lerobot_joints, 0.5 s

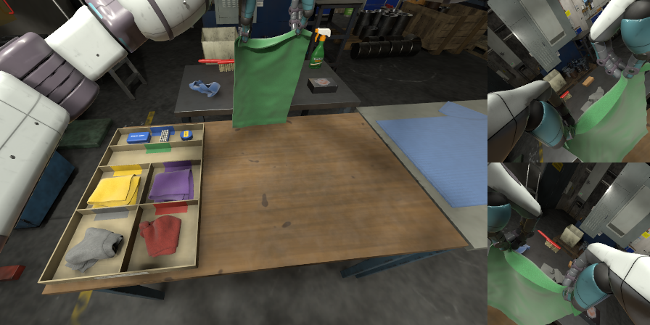R joints 134 47 -97 85 78 -59 33, 907 -258 1224, 13 0 -99, 98 17 13, 0, tips 23 52 151, 31 71 153, 6 68 152. L joints 113 15 -66 78 48 -83 46, 907 -83 1210, 13 0 -99, -98 18 -13, 0, tips 22 -50 152, 29 -70 154, 6 -69 153. Torso joints 456. Base. Head -6 50. Camera 205 -8 1408, 63 -6 -77, -10 -100 0
{"right_j1.pos": 133.8, "right_j2.pos": 47.4, "right_j3.pos": -96.8, "right_j4.pos": 85.3, "right_j5.pos": 78.1, "right_j6.pos": -59.3, "right_j7.pos": 32.6, "right_grip.pos": 0, "right_thumb_x.pos": 22.8, "right_thumb_y.pos": 52.1, "right_thumb_z.pos": 150.8, "right_index_x.pos": 30.9, "right_index_y.pos": 71.3, "right_index_z.pos": 153.4, "right_middle_x.pos": 6.5, "right_middle_y.pos": 68.2, "right_middle_z.pos": 152.4, "left_j1.pos": 113.1, "left_j2.pos": 14.6, "left_j3.pos": -65.9, "left_j4.pos": 77.8, "left_j5.pos": 48.4, "left_j6.pos": -82.9, "left_j7.pos": 45.7, "left_grip.pos": 0, "left_thumb_x.pos": 22.3, "left_thumb_y.pos": -49.7, "left_thumb_z.pos": 151.8, "left_index_x.pos": 29.2, "left_index_y.pos": -70.1, "left_index_z.pos": 154.4, "left_middle_x.pos": 6.3, "left_middle_y.pos": -69.4, "left_middle_z.pos": 153.2, "t1.pos": 456.0, "forward.pos": 0.0, "left.pos": 0.0, "turn_left.pos": 0.0, "pan.pos": -5.7, "tilt.pos": 50.5}

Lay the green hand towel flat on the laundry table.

{"right_j1.pos": 131.5, "right_j2.pos": 49.3, "right_j3.pos": -96.8, "right_j4.pos": 88.3, "right_j5.pos": 75.9, "right_j6.pos": -57.3, "right_j7.pos": 34.3, "right_grip.pos": 0, "right_thumb_x.pos": 24.7, "right_thumb_y.pos": 71.8, "right_thumb_z.pos": 141.9, "right_index_x.pos": 29.5, "right_index_y.pos": 57.1, "right_index_z.pos": 147.9, "right_middle_x.pos": 6.6, "right_middle_y.pos": 63.5, "right_middle_z.pos": 150.2, "left_j1.pos": 110.6, "left_j2.pos": 15.7, "left_j3.pos": -66.5, "left_j4.pos": 81.1, "left_j5.pos": 46.4, "left_j6.pos": -82.7, "left_j7.pos": 47.9, "left_grip.pos": 0, "left_thumb_x.pos": 24.3, "left_thumb_y.pos": -73.5, "left_thumb_z.pos": 141.7, "left_index_x.pos": 28.7, "left_index_y.pos": -52.5, "left_index_z.pos": 147.1, "left_middle_x.pos": 6.1, "left_middle_y.pos": -64.1, "left_middle_z.pos": 150.9, "t1.pos": 456.3, "forward.pos": 0.1, "left.pos": 0.0, "turn_left.pos": 0.0, "pan.pos": -5.7, "tilt.pos": 50.4}
